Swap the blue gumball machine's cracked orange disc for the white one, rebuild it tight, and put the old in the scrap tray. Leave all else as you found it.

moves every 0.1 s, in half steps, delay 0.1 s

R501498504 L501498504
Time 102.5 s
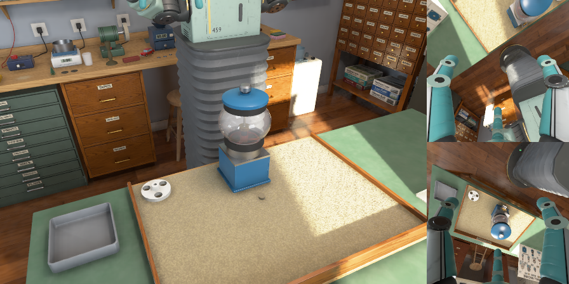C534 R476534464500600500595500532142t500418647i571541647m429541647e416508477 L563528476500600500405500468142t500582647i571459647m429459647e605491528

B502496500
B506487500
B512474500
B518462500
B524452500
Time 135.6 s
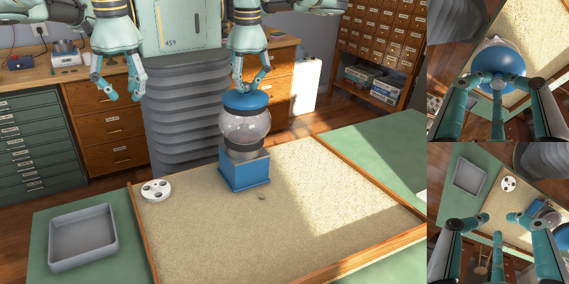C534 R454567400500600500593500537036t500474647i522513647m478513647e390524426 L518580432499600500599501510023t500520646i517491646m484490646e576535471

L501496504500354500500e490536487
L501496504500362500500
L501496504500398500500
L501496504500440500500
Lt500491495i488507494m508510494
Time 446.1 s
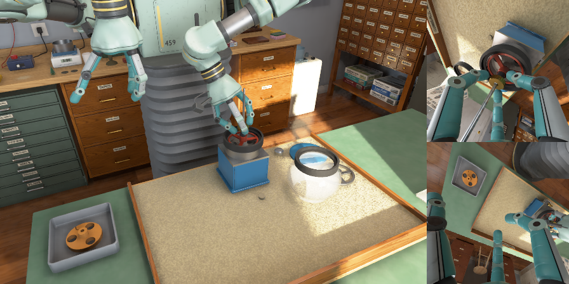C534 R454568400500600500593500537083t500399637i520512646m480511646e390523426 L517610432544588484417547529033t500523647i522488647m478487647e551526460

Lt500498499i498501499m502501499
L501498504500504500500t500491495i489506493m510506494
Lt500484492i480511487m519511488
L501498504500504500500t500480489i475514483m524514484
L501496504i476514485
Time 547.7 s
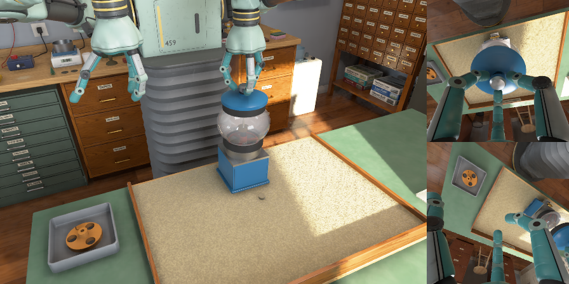C534 R454568400500600500593500537083t500398636i520512646m480511646e390523426 L518580432500600500571500570035t500526646i522487647m478488646e575525473

L500498503
L500498503
hold
hold
Lt500497500i496502500m503501500
L500498503499502501500t500489500i490506500m509505500
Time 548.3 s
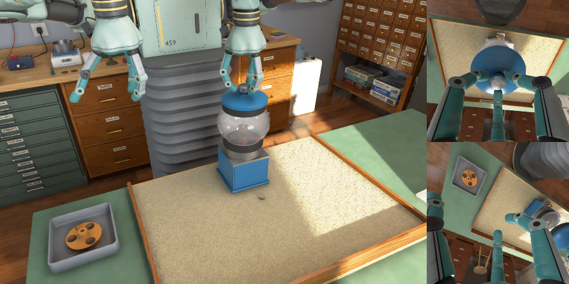C534 R454568400500600500593500537083t500398636i520512646m480511646e390523426 L518580432500600500550500586035t500526646i522487647m478488646e575527473

Li490506500m509505500
L500498503500510500500t500492501i498501500m509505501
L500500503500546500500t500496497i492504495m505503497
L500500503500588500500t500491494i485509491m512507492
L500500503500622500500t500486491i479513487m517510487
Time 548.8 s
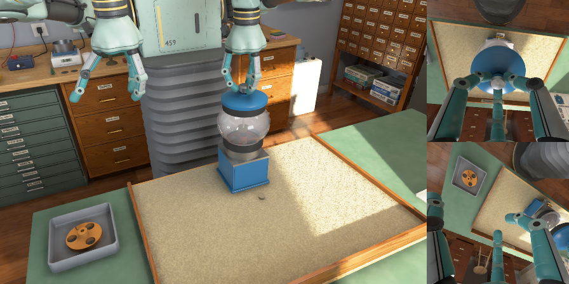C534 R454568400500600500593500537083t500398636i520512646m480511646e390523426 L518580432500600500555500583025t500520648i518489648m483490648e575526473

L500498503500638500500t500491495i487509493m512505493
L501498501500642500500i488508493
L501496501500644500500t500490496i487508493m512505494
L501498501499644501500t500489495i485509492m514507493
L501498501499646501500t500487494i483510490m516508491
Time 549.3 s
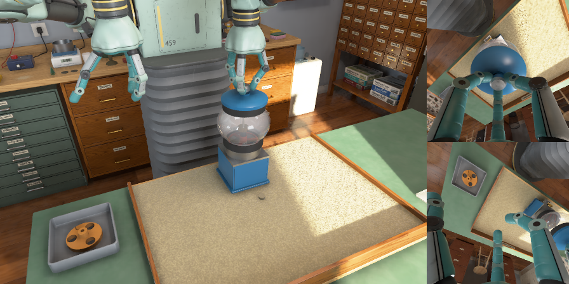C534 R454568400500600500593500537083t500398636i520512646m480511646e390523426 L518580432500600500599500512024t500520646i517490646m483491646e574523474

L501498501499646501500i482511490m517509491
L501498501499646499500t500487494
L501496501499646499500
L500498503499646499500
L501498501500646500500
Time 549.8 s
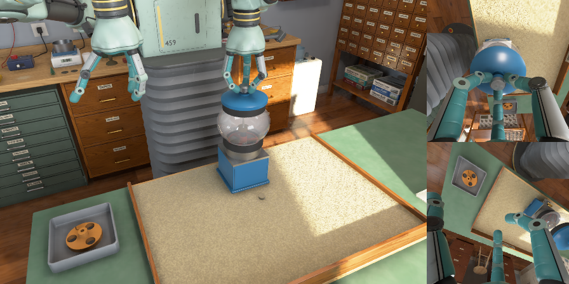C534 R454568400500600500593500537083t500398636i520512646m480511646e390523426 L518581432500600500566500425023t500520645i517490646m483491646e574519475

L500498503500646500500
L500498503500646500500
L500498503499646501500
L500498503499646501500
L500498503500646500500
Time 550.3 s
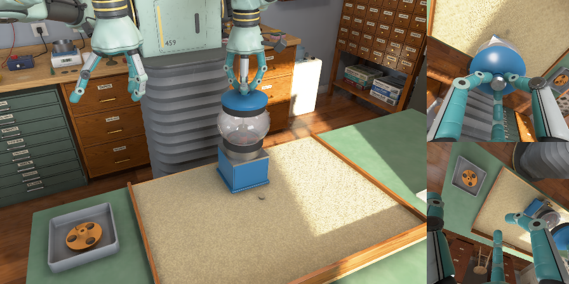C534 R454568400500600500593500537083t500398636i520512646m480511646e390523426 L518581432500600500476500403023t500520645i517490646m483491646e573516476

L500496503500646500500
L499496501500646500500
L500496503500646500500
L500498503500646500500
L499498504500646500500
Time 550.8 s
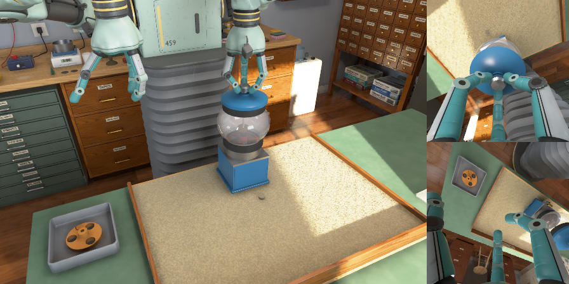C534 R454568400500600500593500537083t500398636i520512646m480511646e390523426 L518581432500600500406500465023t500520645i516490646m483491646e572514476

L499498504500646500500
L500498503500646500500
L500498503500646500500
L500498503500646500500
L500498503500638500500
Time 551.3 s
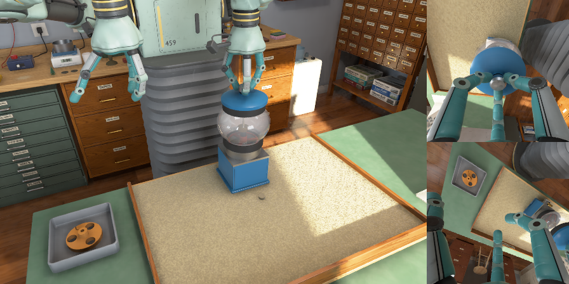C534 R454568400500600500593500537083t500398636i520512646m480511646e390523426 L518581432500600500418500557023t500520645i516490646m483491646e571513476

L500498503500602500500
L500498503500560500500i484511490m518508490
Lt500489495i486510492m515506492
Lt500492497i489508494m513505494
hold
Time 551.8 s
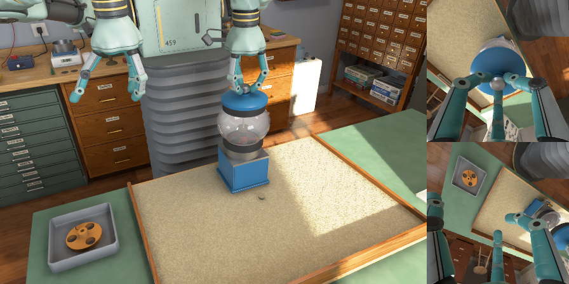C534 R454568400500600500593500537083t500398636i520512646m480511646e390523426 L518581432500600500468500595023t500520646i516491646m483491646e571512477

hold
Lt500493497i491506496m510504496
L500498503500492500500t500498499i497502499m503501499
L501498504500456500500t500501500i501500500m499500500
L501498504500414500500t500502500i502499500m498499500
L501498504500380500500t500503500i502498500m497499500
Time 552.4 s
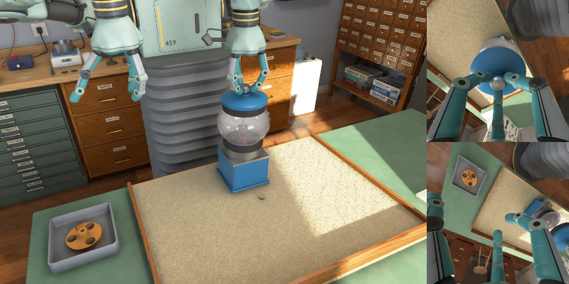C534 R454568400500600500593500537083t500398636i520512646m480511646e390523426 L518581432500600500465500594026t500521646i518491647m482490646e571512477

L501498504499362501500t500503500
L501498504499356501500t500501500
L501498504499354501500t500501500i502499500m499499500
L501498504500354500500i502499500
L500498503500354500500i502499500
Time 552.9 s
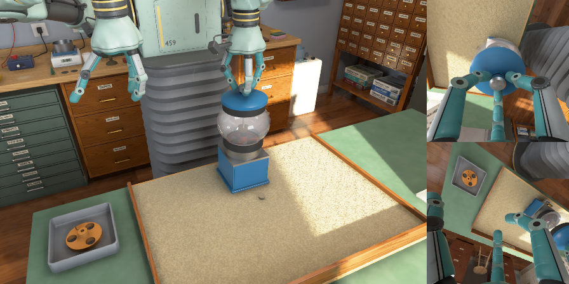C534 R454568400500600500593500537083t500398636i520512646m480511646e390523426 L518581432500600500406500534031t500524646i520489647m479489646e572513477

L501498501500354500500t500501500m499499500
L500498500500354500500i501499500
L501498501500354500500t500501501
L500498503500354500500
L501498504500354500500
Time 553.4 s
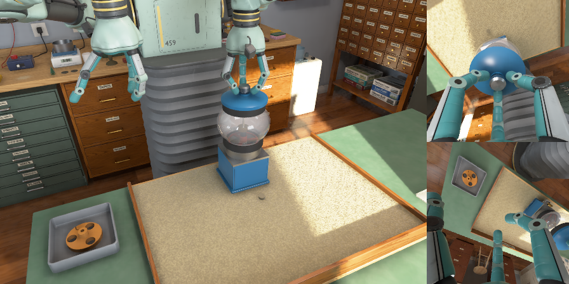C534 R454568400500600500593500537083t500398636i520512646m480511646e390523426 L518581432500600500419500441035t500525646i522487647m478487646e572515476

L501498504500354500500
L501498504500354500500
L500498503500354500500
L500498503500354500500
L501496501500354500500
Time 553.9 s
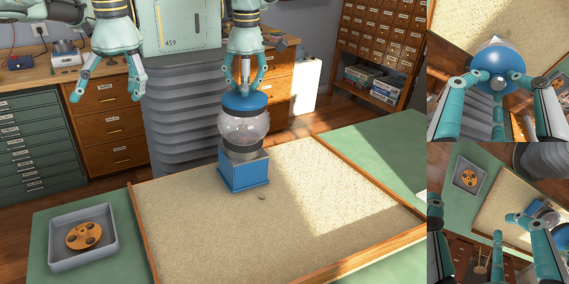C534 R454568400500600500593500537083t500398636i520512646m480511646e390523426 L518581432500600500503500400035t500526647i522487647m478487646e573518475

L501496501500354500500
L500496503500354500500
L500498503500354500500
L500498503500354500500
L500498503500354500500
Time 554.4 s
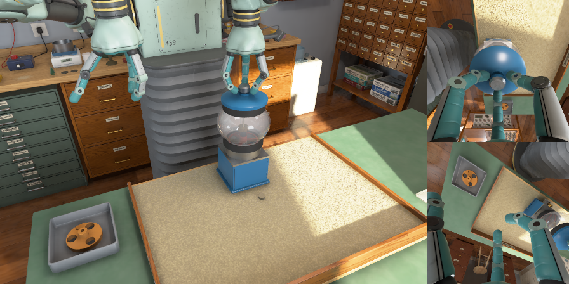C534 R454568400500600500593500537083t500398636i520512646m480511646e390523426 L518581432500600500584500446035t500526647i522487647m478487646e574520474

L500498503500354500500
L500498503500354500500
L500498503500354500500
L501498504500354500500
L501498504500362500500
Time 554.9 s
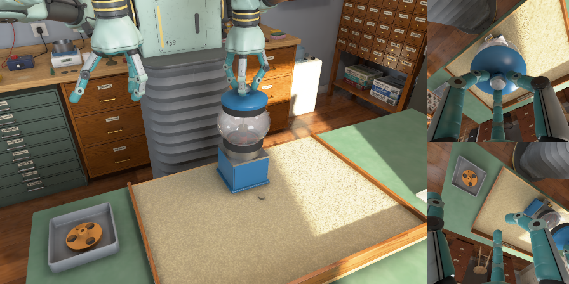C534 R454568400500600500593500537083t500398636i520512646m480511646e390523426 L518581432500600500592500539035t500526647i522487647m478487646e574524473

L501498504500398500500
L501498504500440500500
hold
hold
hold
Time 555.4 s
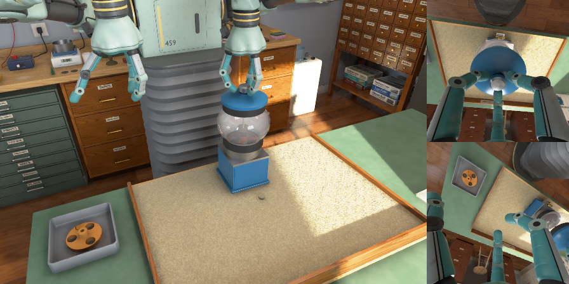C534 R454568400500600500593500537083t500398636i520512646m480511646e390523426 L518581432500600500551500586035t500526647i522487647m478487646e575527473

hold
L500498503t500495500i496502500m503502500
L499498501500502500500t500487500i489506500m510506500
Lt500487500
L499498501500510500500t500498499i495503499m505503500
L500500500499546501500t500493495i493504495m507503495
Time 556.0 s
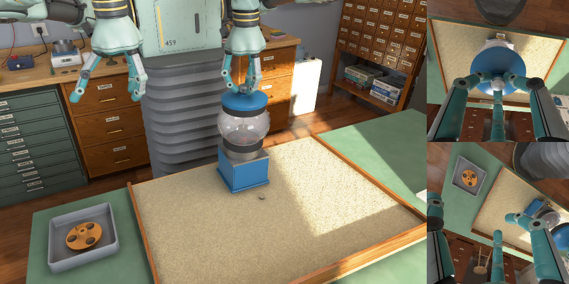C534 R454568400500600500593500537083t500398636i520512646m480511646e390523426 L518581432500600500551500586025t500520649i517490648m482490648e575527473

L500500500499588501500t500487492i486509490m514508490
L501498501499622501500t500485492i485509490m516508490
L501496501500638500500t500484492i484509490m516508491
L500496500499644499500i483510490m517509490
L500494500499646499500m517510491
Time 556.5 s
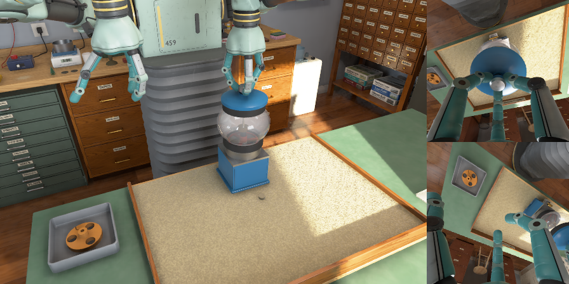C534 R454568400500600500593500537083t500398636i520512646m480511646e390524426 L518581432500600500587500549023t500519646i517491646m483490646e575525473

L500494500499646501500
L500496500499646501500
L500496500499646501500
L499496501499646501500
L499496501500646500500
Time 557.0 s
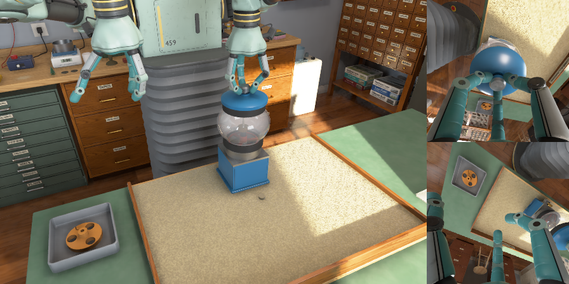C534 R454568400500600500593500537083t500398636i520512646m480511646e390523426 L518581432500600500590501456023t500519646i517491646m483490646e574521474

L499496501500646500500
L499496501499646499500
L497496503497646500500
L497496503499646501500
L497496503500646500500
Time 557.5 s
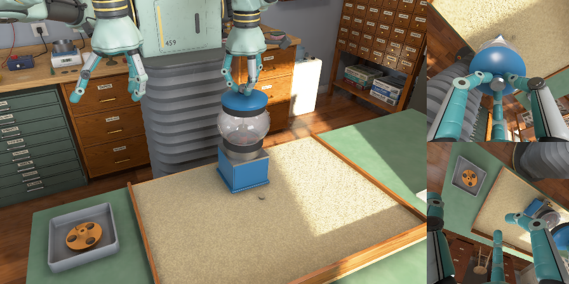C534 R454568400500600500593500537083t500398636i520512646m480511646e390523426 L518581432500600500515500401023t500519646i517491646m483490646e573518475

L497496503500646500500i483509490m516511490
L499496504500646500500
L499496504500646500500
L499496504500646500500
L499496504500646500500
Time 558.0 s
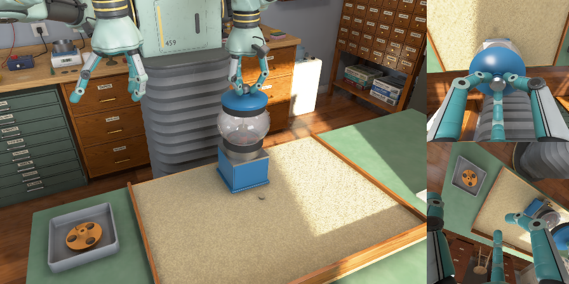C534 R454568400500600500593500537083t500398636i520512646m480511646e390523426 L518581432500600500427500432023t500519646i516490646m482490646e572516476

L499496504500646500500
L500496503499646501500
L500496503499646501500
L501496504499646501500
L501496504500646500500
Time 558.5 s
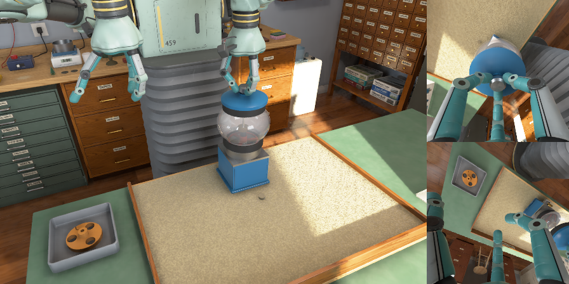C534 R454568400500600500593500537083t500398636i520512646m480511646e390523426 L517581432500600500402500522023t500519646i516490646m482490646e572514476

L501496504500646500500
L503496503500638500500
L503496503500602500500
L503496503500560500500
Lt500487494i486509492m516509491
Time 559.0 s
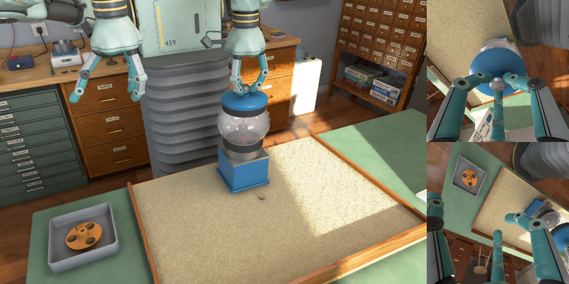C534 R454568400501600500593500537083t500398636i520512646m480511646e390523426 L518581432500600500459500591023t500519646i516490646m482491646e571513477

Lt500486493i484510491m518510490
hold
hold
L500494503t500489495i488507494m514508493
L501494504499492501500t500496498i496502498m505503498
L501494504499458501500t500501500i501500500m499500500
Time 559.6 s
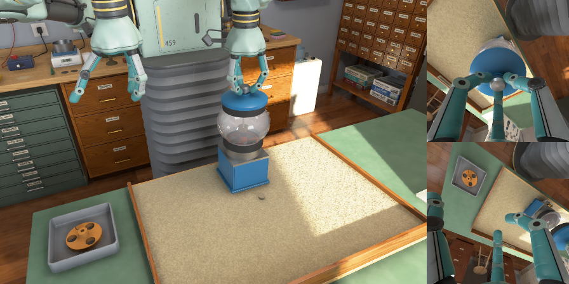C534 R454568400500600500593500537083t500398636i520512646m480511646e390523426 L518581432500600500469500595023t500519646i516491646m482491646e571512477

L501494504500418500500t500502500i502499500m498499500
L500496503500384500500t500503500i502498500m497499500
L500496503500368500500t500503500m497499500
L500498503500364500500
L501498504500362500500i501499500
